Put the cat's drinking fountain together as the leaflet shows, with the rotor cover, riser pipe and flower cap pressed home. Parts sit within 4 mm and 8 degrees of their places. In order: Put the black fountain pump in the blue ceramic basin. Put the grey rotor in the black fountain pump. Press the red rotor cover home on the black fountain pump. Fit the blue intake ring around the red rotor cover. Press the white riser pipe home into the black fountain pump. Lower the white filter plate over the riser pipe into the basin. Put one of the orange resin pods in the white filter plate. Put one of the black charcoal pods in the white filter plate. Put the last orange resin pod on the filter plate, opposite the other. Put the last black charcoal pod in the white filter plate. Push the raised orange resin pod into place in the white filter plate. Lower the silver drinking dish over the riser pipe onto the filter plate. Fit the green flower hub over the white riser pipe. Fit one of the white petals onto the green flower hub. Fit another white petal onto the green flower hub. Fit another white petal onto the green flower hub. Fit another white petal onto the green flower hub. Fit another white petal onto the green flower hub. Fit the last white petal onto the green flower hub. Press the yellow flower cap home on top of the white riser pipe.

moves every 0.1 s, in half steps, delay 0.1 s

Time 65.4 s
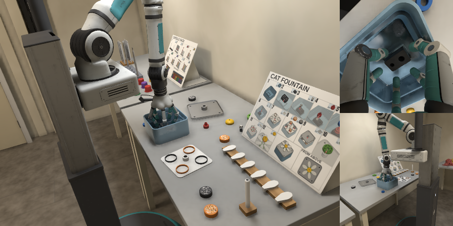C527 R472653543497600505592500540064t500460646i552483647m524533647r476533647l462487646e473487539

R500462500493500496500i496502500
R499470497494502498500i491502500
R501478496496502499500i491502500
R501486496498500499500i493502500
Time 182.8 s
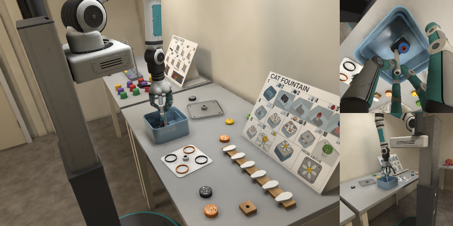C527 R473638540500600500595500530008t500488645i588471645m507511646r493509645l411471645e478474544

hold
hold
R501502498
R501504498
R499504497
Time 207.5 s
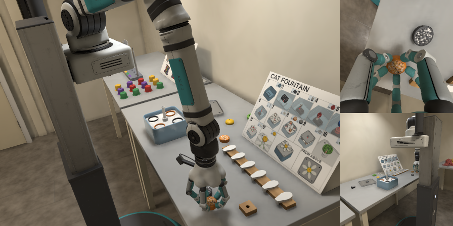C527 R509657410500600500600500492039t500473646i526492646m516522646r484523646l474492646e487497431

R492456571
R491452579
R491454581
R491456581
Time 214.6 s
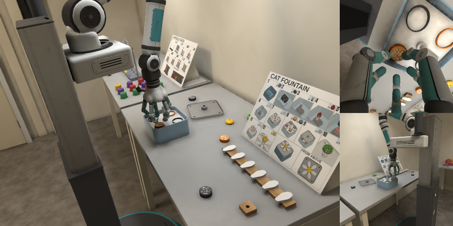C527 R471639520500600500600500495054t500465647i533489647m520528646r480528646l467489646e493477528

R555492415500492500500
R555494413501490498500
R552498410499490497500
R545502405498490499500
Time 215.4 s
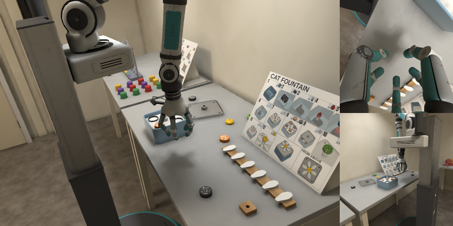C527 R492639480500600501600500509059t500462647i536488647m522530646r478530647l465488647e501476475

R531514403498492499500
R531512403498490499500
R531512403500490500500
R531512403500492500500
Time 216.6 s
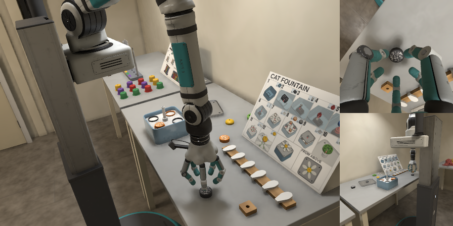C527 R508655429500600500597500523059t500462647i536488647m522530646r478530647l465488647e493493440

R497514501
hold
hold
hold
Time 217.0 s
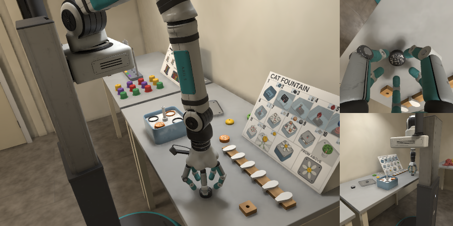C527 R508658429500600500597500523059t500462647i536488647m522530646r478530647l465488647e494495440

hold
hold
R499498504
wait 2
R497498501
hold
Rt500502500i498501500m499499500r501499500l501501500
R497504501t500501500r500499500l501500500
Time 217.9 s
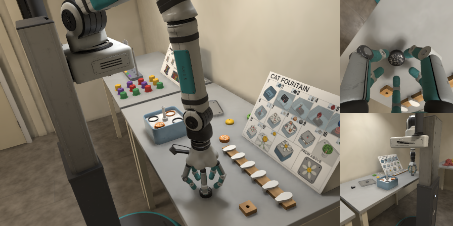C527 R508657430500600500597500523059t500462647i536488647m522530646r478530647l465488647e494494440

R497512501t500505498i494502498m497496498r503495498l506502498
R497520501t500501500i499500500m500500501r500499500l501500500
R497524503i499500500m500500501r501500500l501500500
R495520503t500503500i495502499m497496499r503496499l504501499
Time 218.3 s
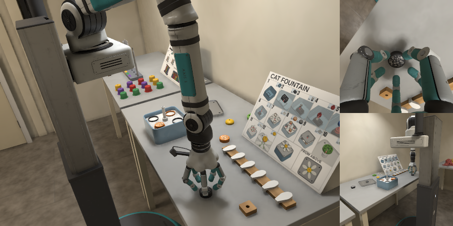C527 R508661430500600500597500523053t500465646i532489646m521529646r480528646l467489646e495498439

R497514501t500499500i500500501m500499500r500501500l499500500
R497512501t500500501i501500500m500499500r500500501l500500501
R499508502t500499500m501501501
R499504502
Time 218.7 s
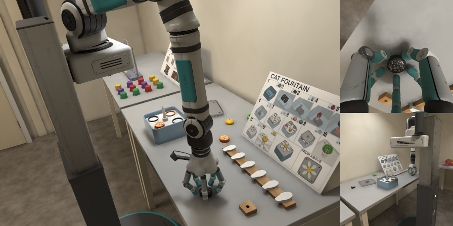C527 R507665430500600500597500523052t500465647i532490646m520527646r480528646l468489646e495501439

hold
hold
hold
Rt500502501i498501501m498497500r502497500l504501500
Rt500504501i496501501m497496500r503495500l505502500
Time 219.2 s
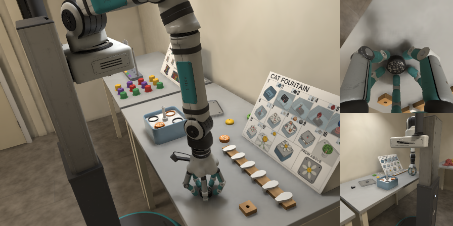C527 R508665430500600500597500523051t500466646i532490646m520527647r480527647l468490647e496502439

Rt500505500i495501500m496496500l505502500
Rt500506500i494502500m496496500r503495500l506502500
Rt500502499i497501499m499498499r501498499l502501499
Rt500504498i494502497m496495497r504495497l506502497
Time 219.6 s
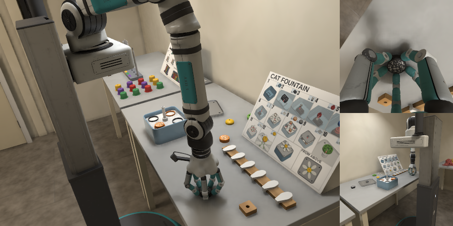C527 R508665430500600500597500523041t500471647i527491647m517524647r483523647l473491647e496502439

Rt500508497i489503495m493491495r507491495l511504495
Rt500510496i487504494m492489494r508489494l514504494
Rl513504494
hold
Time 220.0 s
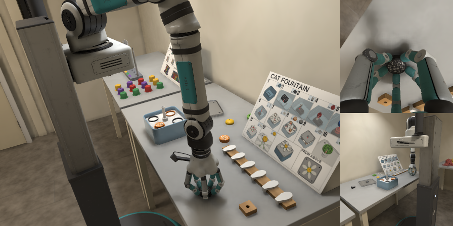C527 R508665430500600500597500523039t500472646i526492646m516522646r484521646l475492646e496502439

hold
R498478499
R497456501
R496436518
R494426538
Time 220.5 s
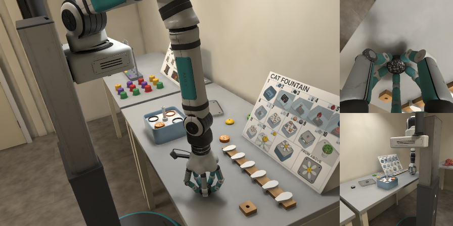C527 R507659430500600500597500523039t500472646i526492646m516522646r484521646l475492646e494494441

R492432556
R491446573
R493456582
R492460584
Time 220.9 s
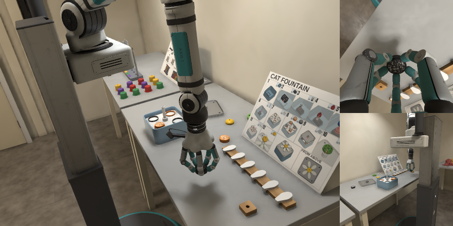C527 R506647441500600500597500523039t500472646i526492646m516522646r484521646l475492646e494483449

R489466587
R487474586
R486484588
R486492590
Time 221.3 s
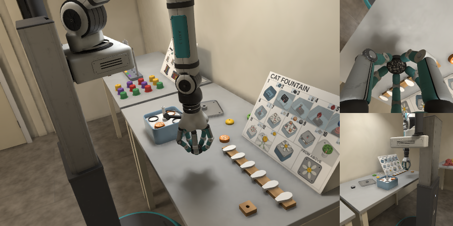C527 R504639462500600500597500523039t500472646i526492646m516522646r484521646l475492646e498474467

R488494591
R488496591
R484496589
R484496589
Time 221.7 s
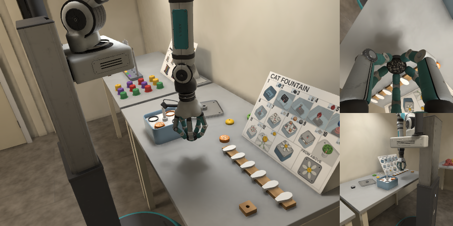C527 R502638480500600499597500523039t500472646i526492646m516522646r484521646l475492646e500474481

R484494589
R484494589
R482496589
R480498588
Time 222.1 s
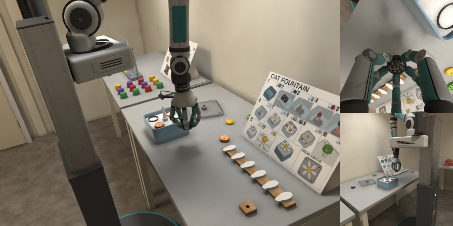C527 R499637500500600499597500523038t500472646i526492646m516522646r484521646l475492646e500473501

R477498585
R472498581
R471502577
R473504569
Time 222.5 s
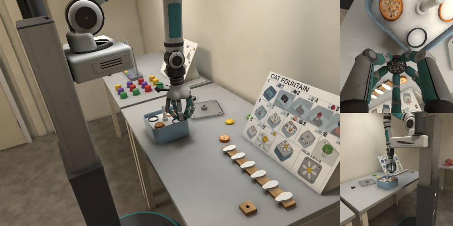C527 R493637522500600499597500523038t500472646i526492646m516522646r484521646l475492646e492473524

R476506553
R483508541
R490514524
R494518511
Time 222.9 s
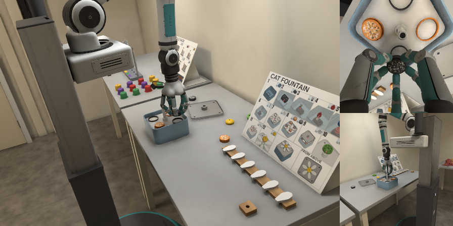C527 R488639532500600499597500523038t500472646i526492646m516522646r484521646l475492646e489474533

R497518503
R500514500
hold
hold
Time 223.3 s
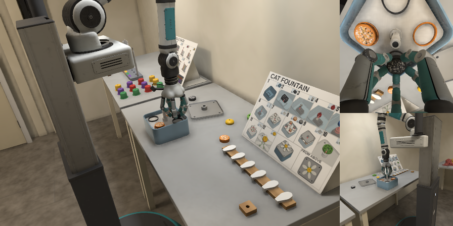C527 R488643535500600499597500523038t500472646i526492646m516522646r484521646l475492646e489478536

hold
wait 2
R499500496
R500500494
hold
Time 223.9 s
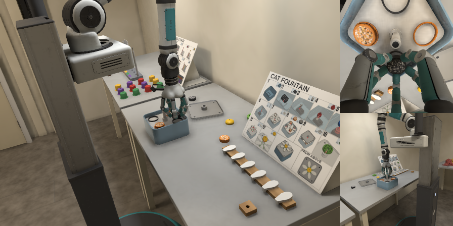C527 R488643534500600500597500523038t500472646i526492646m516522646r484521646l475492646e490479535

hold
Rt500509496i488503495m492491495l512505494
hold
R499504497
R499512497
R501514498
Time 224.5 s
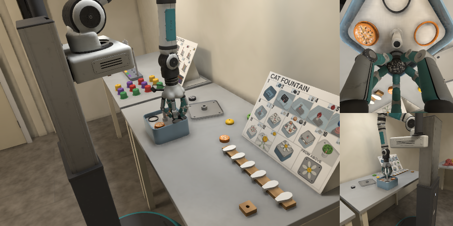C527 R488644534500600500597500523038t500473646i526492646m516522646r484522646l475492646e490480536

R501512498
R499510497
R499508497
R499506497
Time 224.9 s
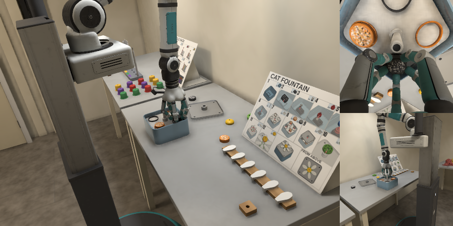C527 R488647534500600500597500523038t500473646i526492646m516522646r484522646l475492646e492483536

hold
hold
R499500497
hold
hold
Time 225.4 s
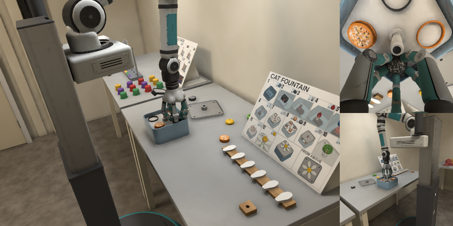C527 R488648534500600500597500523038t500473646i526492646m516523646r484522646l475492646e492483537

hold
Rt500505498i494501498m496495498r504495498l506502498
Rt500499500i499500500m500499500r500499500l501500500
Ri501500500m500501500r500501500l499500500
Rm500501500
Rt500500499i501500499m500501499r500501499l499500499
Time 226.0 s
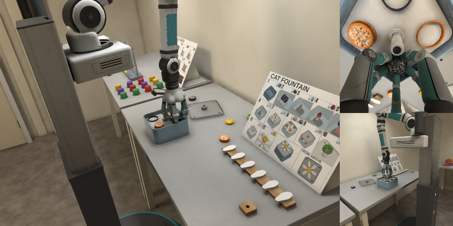C527 R488648534500600500597500523041t500471646i527491647m517523646r483523647l473491647e492483537

Rt500499500
R501494498
R501488498
R499478497
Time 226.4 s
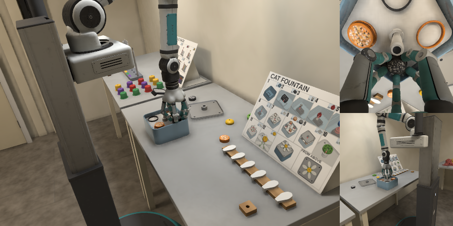C527 R488647534500600500597500523043t500470646i528491646m517524646r483524646l472491646e491482536

R499470497i501499501m501500501r499501501l499499501
R499466497t500499500
R499468497l499499501
R499478497l499500500
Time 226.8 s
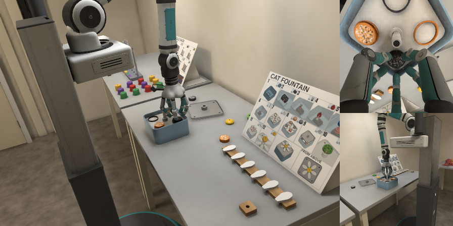C527 R488641534500600500597500523044t500470646i529491646m518525646r482524646l471491647e488476534

R501490498
hold
hold
R518496485500496500500t500496500i504499500m502503500r497504500l496499500
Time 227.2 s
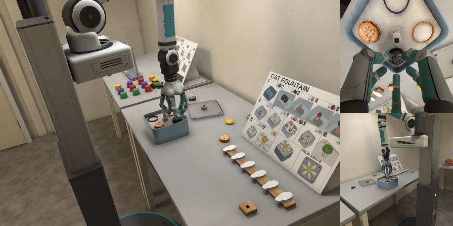C527 R488639534500600500597500523045t500469646i529490647m518525647r482524647l471491646e488475534

R536494472500492500500t500493500i507498500m504506500r496506500l493498500
R558492456503490499500l494498500
R574490448503488499500
R581496444500486500500
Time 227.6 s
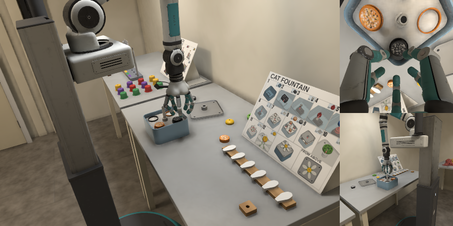C527 R496638529500600500596500528056t500463646i534489647m521529647r479529647l466489646e492474526

R586504450500484500500
R586514454500484500500
R589520457500484500500
R588524457500482500500
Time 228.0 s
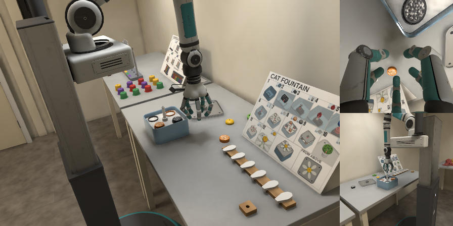C527 R514639518500600500592500539059t500462646i536488647m522530647r478530647l464489647e499476513

R583528457500482500500
R570536464500486500500
R555542474501490498500
R533542483499494497500
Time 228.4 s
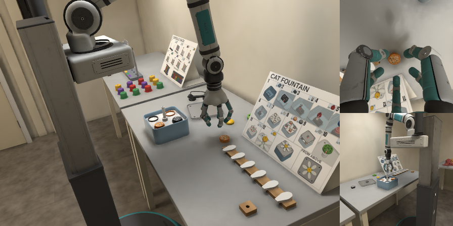C527 R533648509499600500586500551059t500462646i536488647m522530647r478530647l464489647e507488503

R513540492
R503534497
R500526500
R498514499
